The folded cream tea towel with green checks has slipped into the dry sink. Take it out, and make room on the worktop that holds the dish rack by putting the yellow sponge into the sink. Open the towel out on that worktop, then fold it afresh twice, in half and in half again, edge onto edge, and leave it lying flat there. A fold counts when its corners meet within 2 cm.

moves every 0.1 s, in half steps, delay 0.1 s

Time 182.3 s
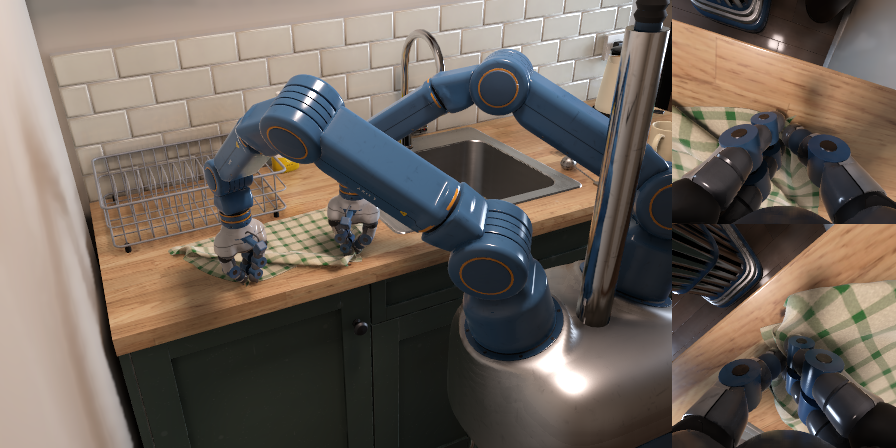C529 R501664533496600501404496528000t500492616i516508620m485508620e566573508 L445665511502600502425503434000t500510617i516492619m485491620e484568458

Lt500483489i499510494m500513493
Lt500482487i499512492m500515491
Rm502490494 Lt500484488m501514492
Lm501514492
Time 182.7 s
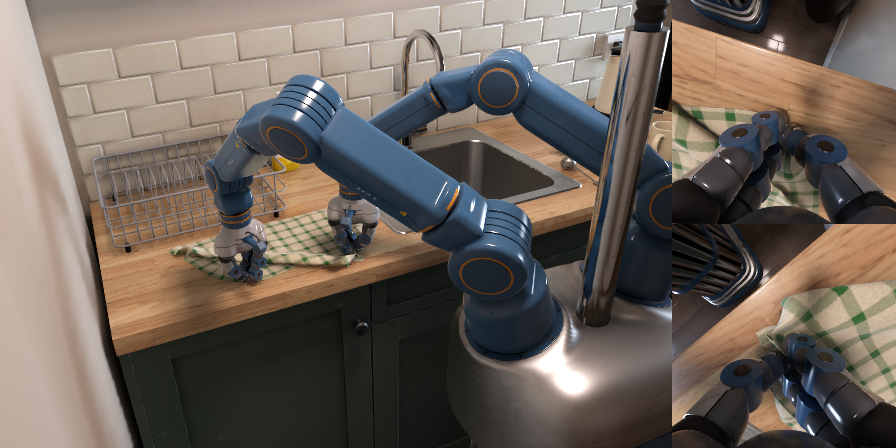C529 R501664533496600501404496528000t500495615i518508619m481504618e566573508 L445665511502600502425503434000t500506616i517494618m483491620e484568458

R500496500t500513490 L499498498i498510494
R498490500 L495494495500502500500
R497480497500500498500 L490484491500504502500
R497472497 L483474486498506501500
R495466497499500498500i496488493 L478472482498508501500
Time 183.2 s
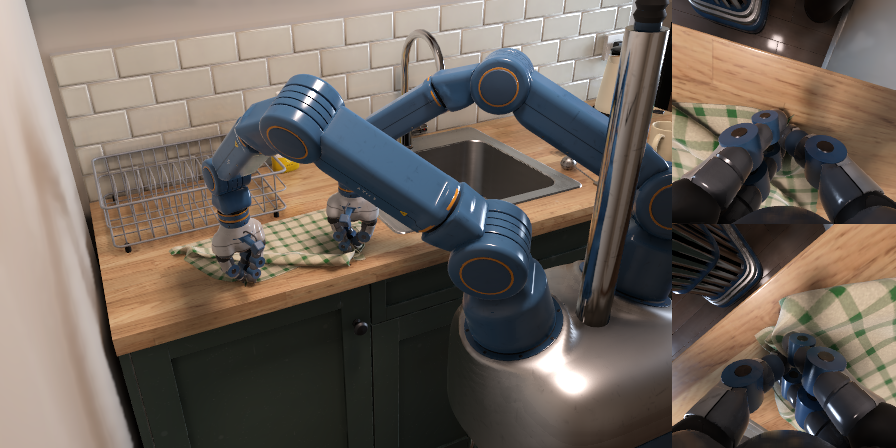C529 R500660533497600501404497528000t500497614i520507619m482502616e567572507 L444662510502600501424502435000t500506615i518494618m483491620e484567457

R493464496499500496500 L474476481499508504500
R489472495499498496500 L466482479500508502500
R481480493499494498500 L461490476498508500500
R473492491499492498500 L457498475498510500500t500487490
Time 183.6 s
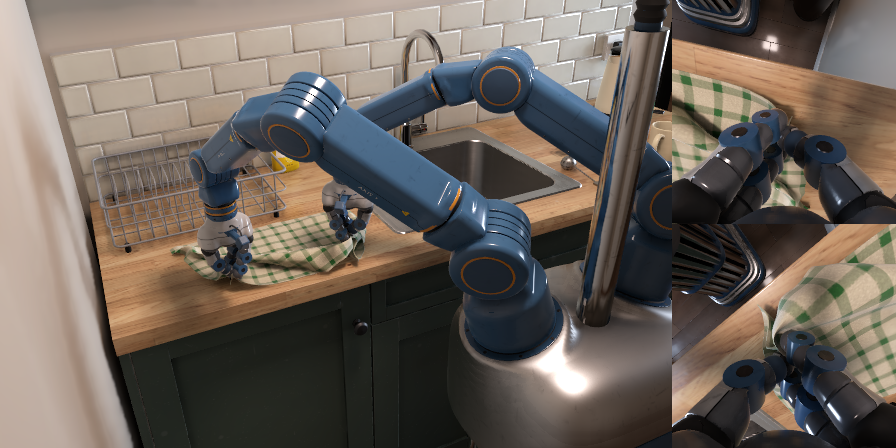C529 R498654532499600500404499527000t500498613i521506618m482502616e566573506 L437657505500600500420500440000t500505615i518494618m480494619e483568455

R467500490500492500500t500509493 L455504475500510502500
R467508490500492500500 L455504475501508502500t500490492m504507496
R469510490500490500500 L455502475500508500500t500490494i496511494m503507496
R473514491500492500500 L454502476500510500500
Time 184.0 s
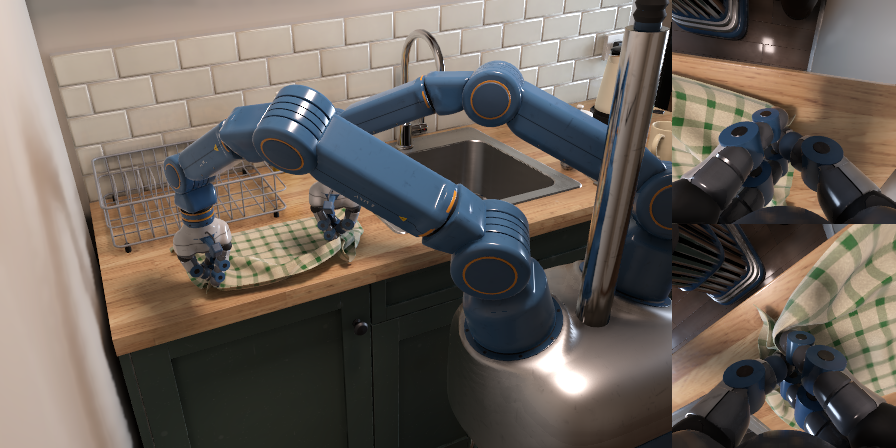C529 R491654530500600500402500521000t500498613i521505618m482502616e561580506 L427658500500600500416500446000t500500612i520495617m482499616e480573454

R477518494500492500500 L455504475500510500500
R479520495500492500500 L457502475500508500500t500491493i495510494m503508495
R483520494500494502500 L459502475500508500500
R486516497500496502500 L465502481500506500500i496508495m503509494
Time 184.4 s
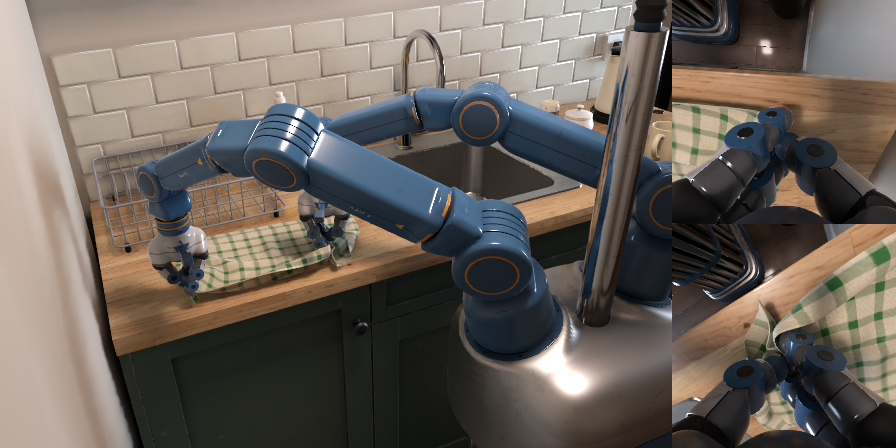C529 R486658529500600500401500515000t500499613i521505618m482502616e557588506 L417659494500600500412500452000t500497611i519500615m481499616e476579453

R490510498 L476502488500504502500
R494506499500498500500 L487500493
L495498497500502500500t500508505i496494504m504494503
L500500498t500511505
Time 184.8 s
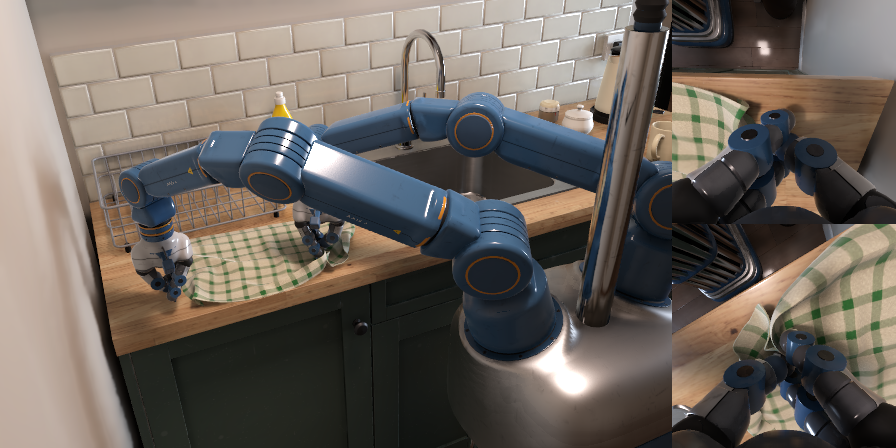C529 R484660528500600499401500513000t500499613i521505618m482502616e556591505 L412659492500600500411500455000t500497611i519501615m481500615e475582453

hold
hold
L500498500t500505502i496497502m503498502
Lt500503501
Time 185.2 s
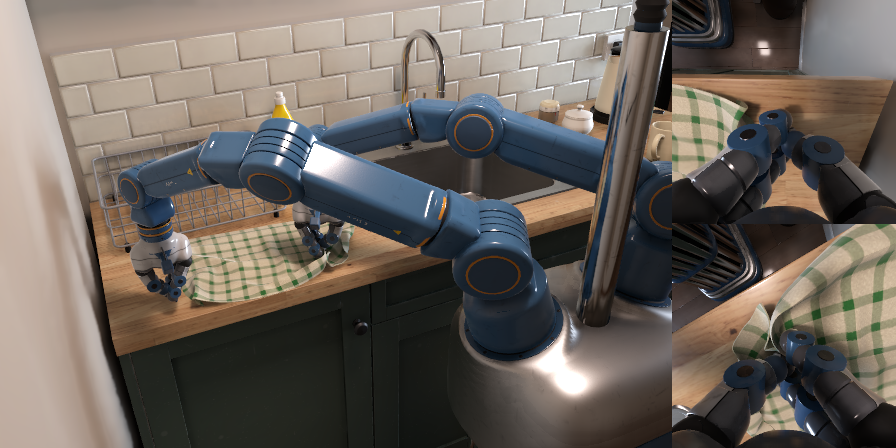C529 R484660528500600500401500513000t500499613i521505618m482502616e556591505 L412659492500600500411500455000t500504614i518498617m482496618e475582453

hold
Lt500503501i497497501m502499500
hold
Lm502498501
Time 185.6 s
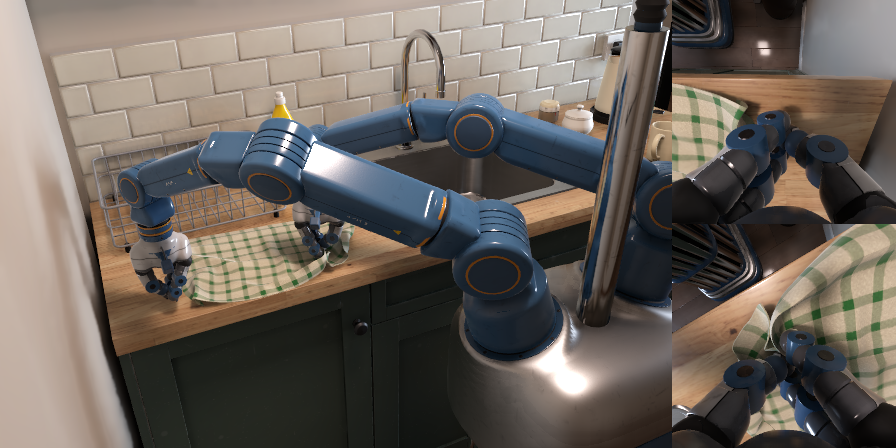C529 R484660528500600500401500513000t500499613i521505618m482502616e556591505 L412659492500600500411500455000t500506615i517496617m483496618e475582453

Lt500499499i498500500m502500500
hold
Lt500499500
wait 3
Li499500500m502499501
hold
hold
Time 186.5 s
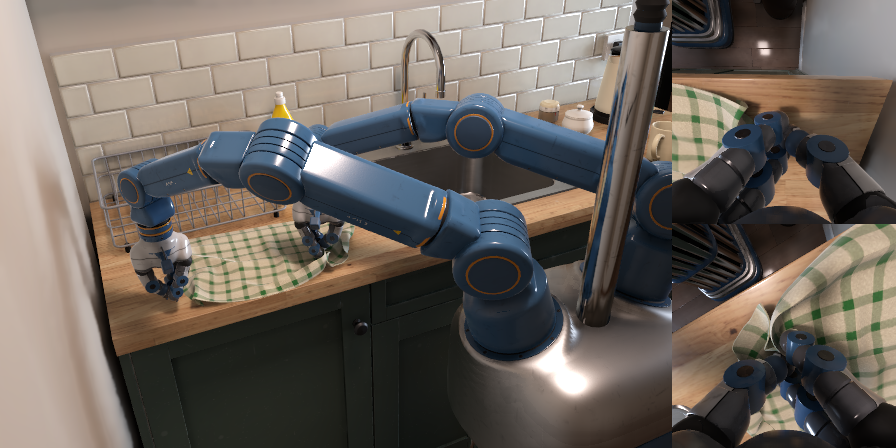C529 R484660528500600500401500513000t500499613i521505618m482502616e556591505 L412659492500600500411500455000t500506615i517495618m483496618e475582453

Lt500501500
hold
Lt500500499i499501500m502501500
R502494499500498500500 L504494501500494500500t500506501i499495502m502494502
R505486497500496500500 L507488504500488500500t500519503i499481503m502481503
R507476496502492500500 L511478505500482500500t500529503i499472500m501471500
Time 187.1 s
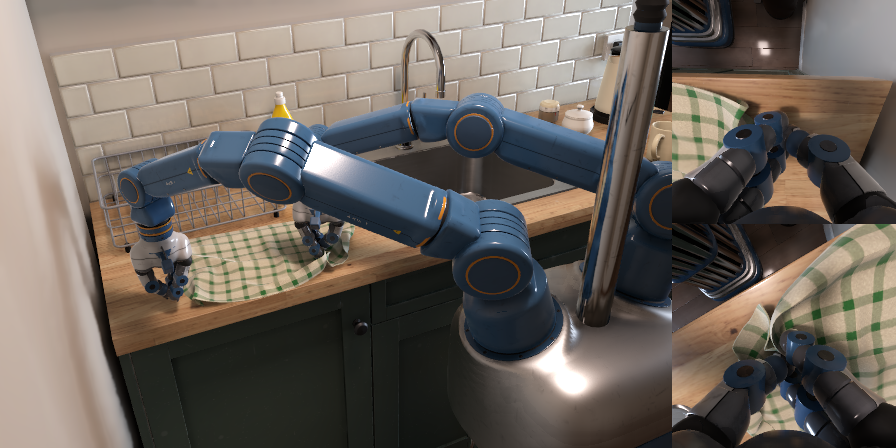C529 R484659528500600500401500512000t500499613i521505618m482502616e557589505 L412658492500600500412500452000t500508615i516493619m484495618e475581453

R512470495500490500500 L517470508500474500500t500524501i499474499
R518470492500484500500 L520468509500468500500t500515499
R527478490500478500500 L520472509500466500500t500509498i500486498m500486498
R534488486500474500500 L518484509498466500500i500493498
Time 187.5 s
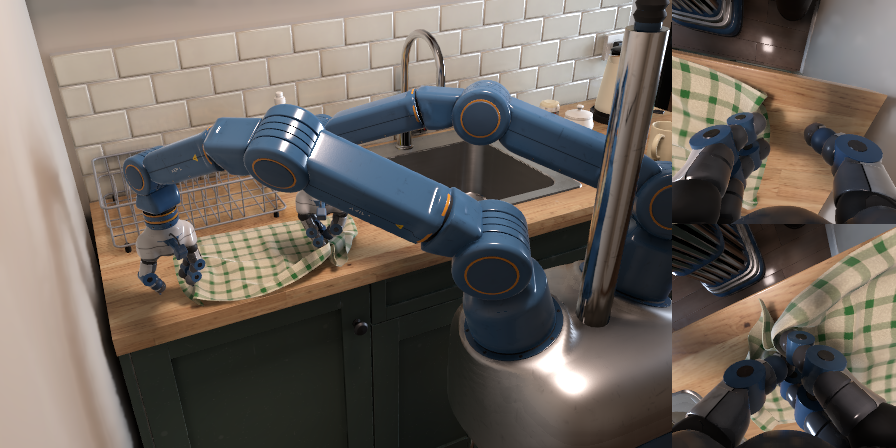C529 R487654527500600500400500501000t500499612i521505618m482502616e560581505 L416652494500600500424500435040t500533617i515470619m485470618e479575454

R539496485500470500500 L518494509498466500500
R543502486500468498500e526454494 L518500509498468500500i500498499
R545504484500468498500 L519500507498468500500
R541504483500470500500 L519502507496466499500
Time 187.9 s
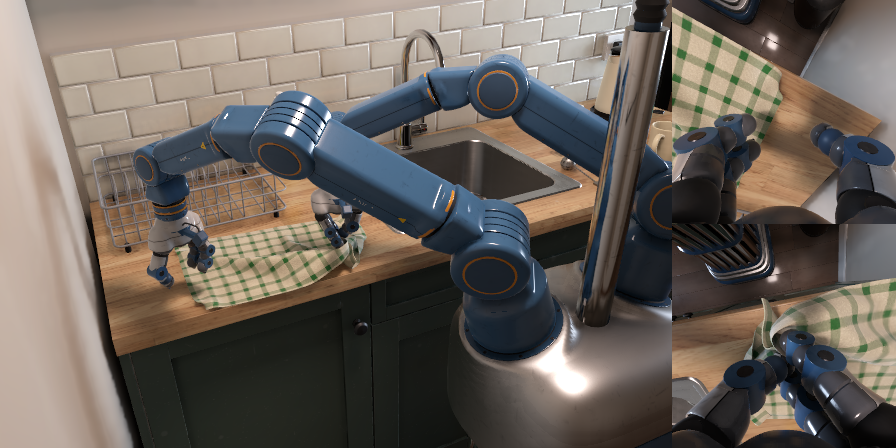C529 R495653524500600500402500481000t500499612i521505618m482502616e565572505 L420651496500600499441499420049t500537616i515465617m485465617e480572455

R539506485500472500500 L519504507496466499500
R530512487500478500500 L518504509498468500500
R522516485500484500500 L517504506498466501500e504494501
R518518484500488500500 L517504506498466501500
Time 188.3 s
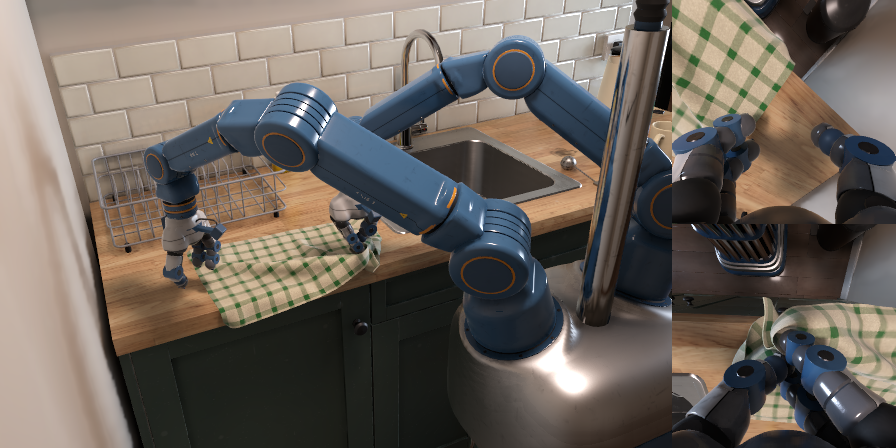C529 R504656520500600500409500460000t500499612i521505618m482502616e571565505 L424652498501600497467497406050t500537616i515465617m485464617e482570457

R516520485500488500500 L517502506498468500500
R516520485498490500500 L520502509496468499500
R514518487498490500500 L519504507496466501500
R509514490500492500500 L519504507498466501500
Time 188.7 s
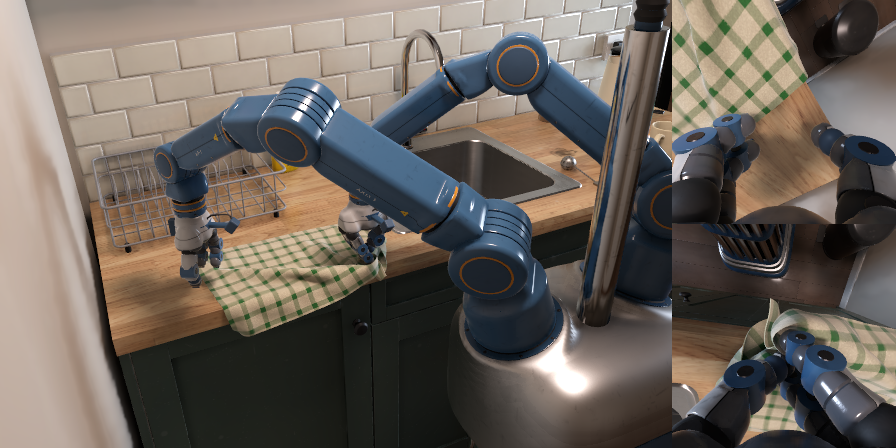C529 R507660517500600500412500453000t500499612i521505618m482502616e571564505 L428653499502600495489495401050t500537616i515464617m485464617e483569458

R506508491 L519504507498466501500
R503504495500498500500 L517508506498466501500
L518512509498468501500
L517522508498470501500
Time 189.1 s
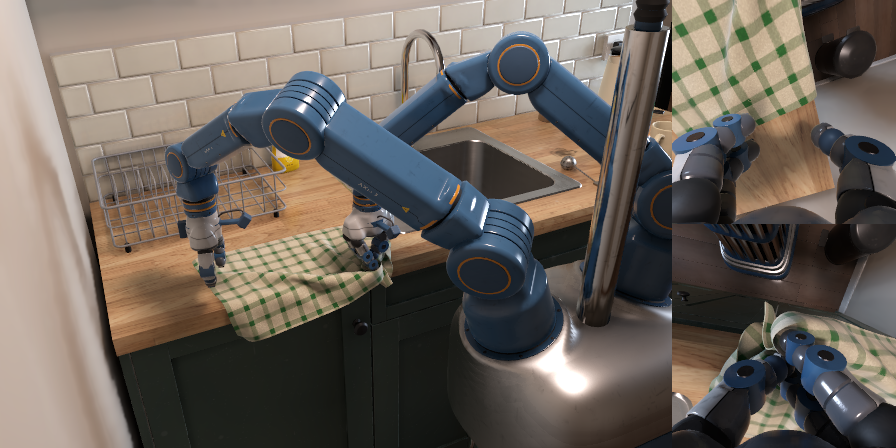C529 R508662516500600500414500449000t500499612i521505618m482502616e572564505 L432654501503600493516493401050t500537616i515464617m485464617e485567460

L517530506498472501500
L512530503500478502500
L508528502500488500500
L504522501500494500500
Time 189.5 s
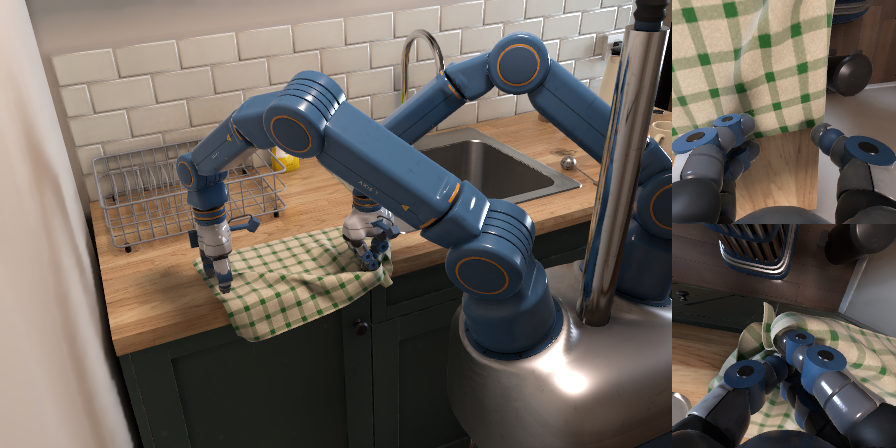C529 R508662516500600500414500449000t500499612i521505618m482502616e571564505 L435661502503600493537492408050t500537616i515464617m485464617e484569463

L502514499
L504506493
L505502487
L507500479
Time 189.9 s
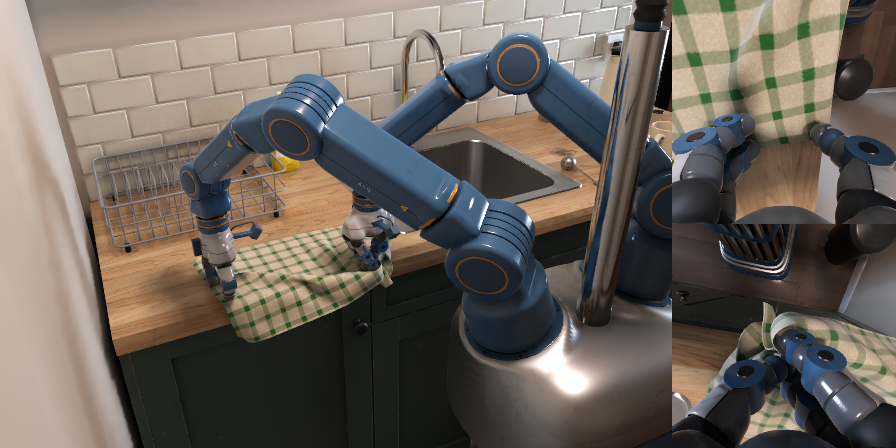C529 R508662516500600500414500449000t500499612i521505618m482502616e571564505 L436664502503600492539492408050t500537616i515464617m485464617e484569462

L509498471
L510498467
L510498467
L511500470
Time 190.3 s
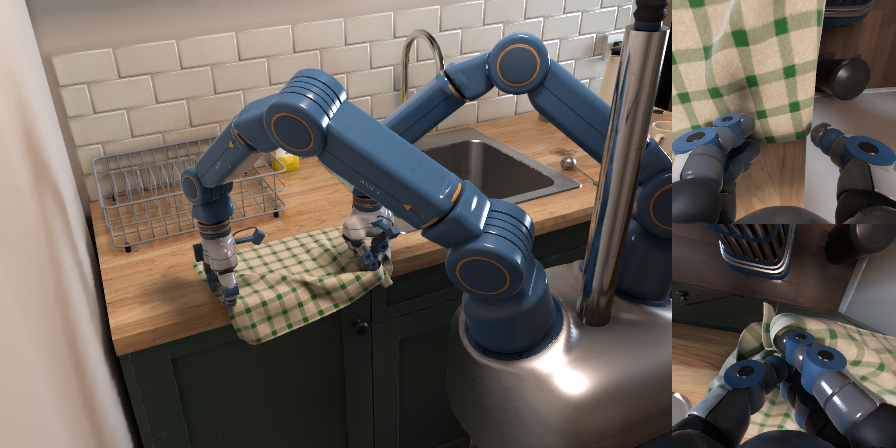C529 R508662516500600500414500449000t500499612i521505618m482502616e571564505 L438664495503600493539492408050t500537616i515464617m485464617e486565458

L511500472
L508500477
L504498484
hold
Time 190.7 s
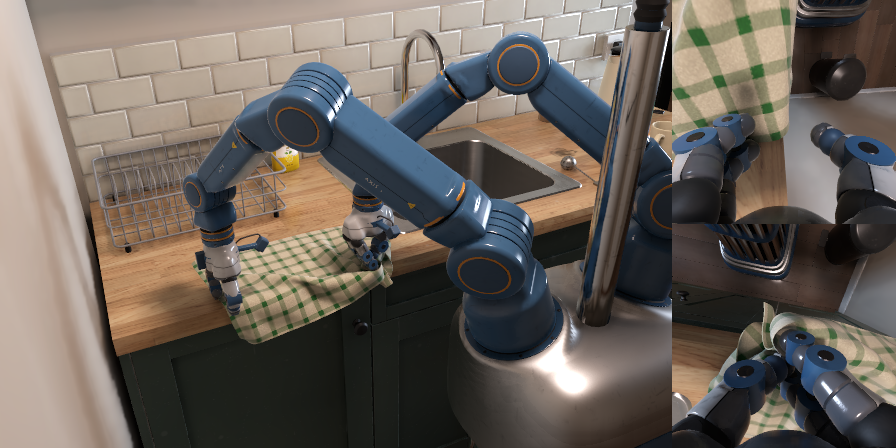C529 R508662516500600500414500449000t500499612i521505618m482502616e571564505 L440664490503600493539492408050t500537616i515464617m485464617e487563456

hold
L500500498
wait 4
Rt500502496i494496497m502500499
R502498499t500486503i494512502m502516503
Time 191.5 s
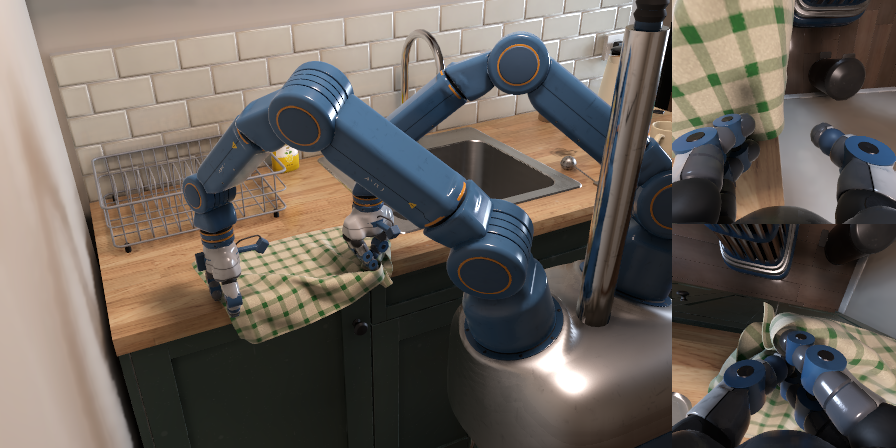C529 R508662516500600500414500449000t500499612i521505618m482502616e571564505 L440664489503600493539492408050t500537616i515464617m485464617e487563456

Rt500469505i494525502m502530503
Rt500468505i494531500m502532502
R500500500t500471502i497527498m502525500
Rt500484499i499517498m501515499
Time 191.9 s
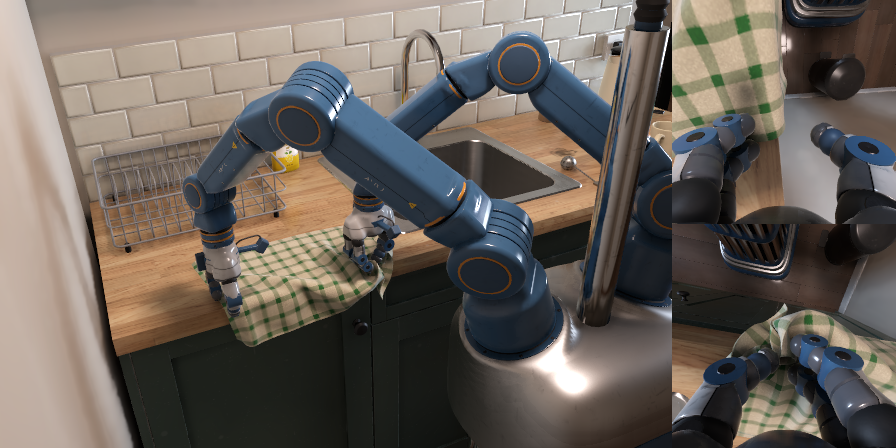C529 R508662516500600500414500449027t500474617i516524619m484524619e572564505 L440664489503600493539492408050t500537616i515464617m485464617e487563456

Rm501509499
Ri500504500
Rt500499500
hold
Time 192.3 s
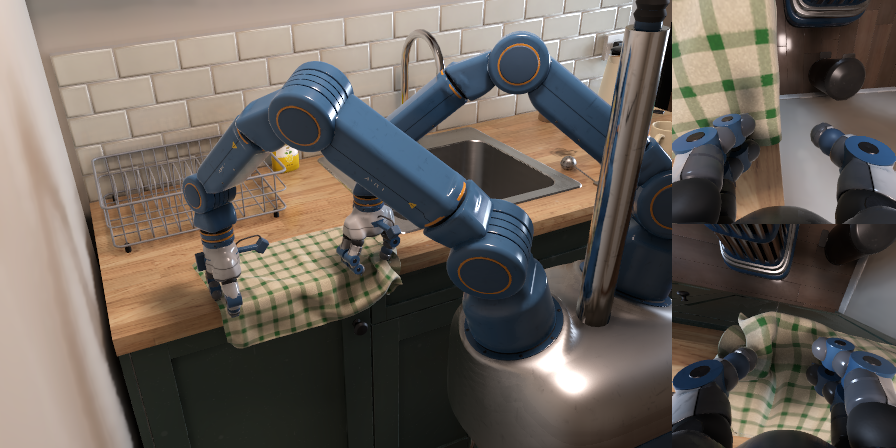C529 R508662516500600500414500449050t500463616i515536617m485535618e572564505 L440664489503600493539492408050t500537616i515464617m485464617e487563456

hold
R502498499
R504498499
R504498499
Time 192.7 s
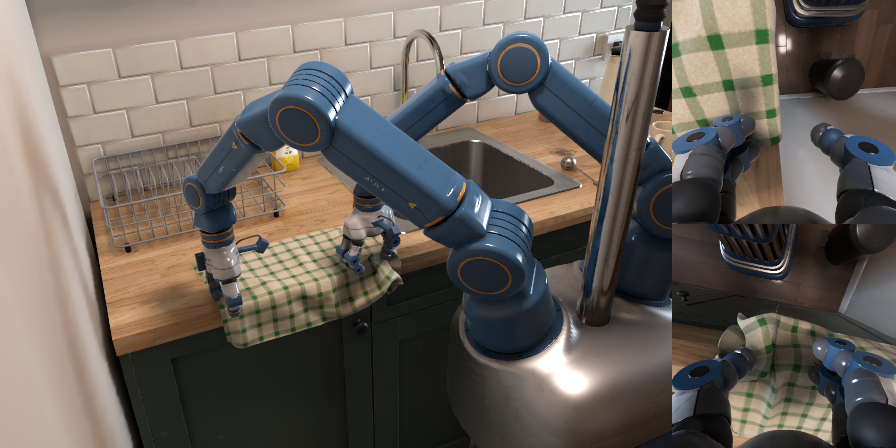C529 R509662516500600500414500449050t500463616i515536617m485536617e572564505 L440664489503600493539492408050t500537616i515464617m485464617e487563456

R504498499
R504498499
R504496499
R504494499
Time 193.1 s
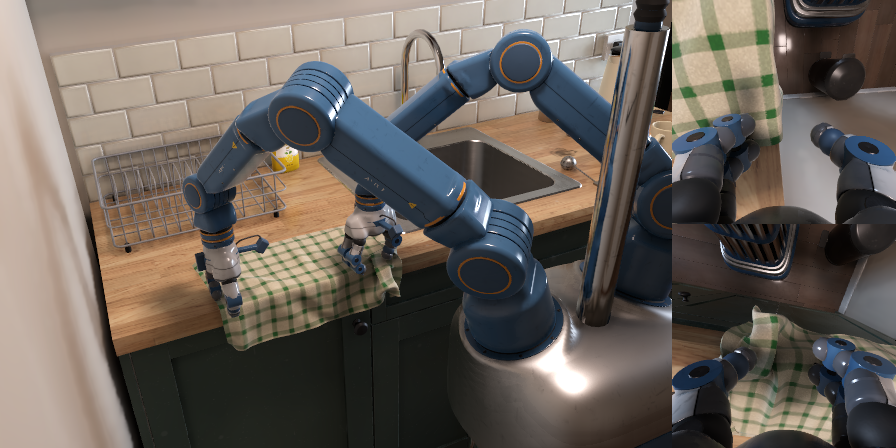C529 R510661515500600500414500449050t500463616i515536617m485536617e573563505 L440664489503600493539492408050t500537616i515464617m485464617e487563456

R502484500
R501472502
R499466504500504500500
R497466503500510498500
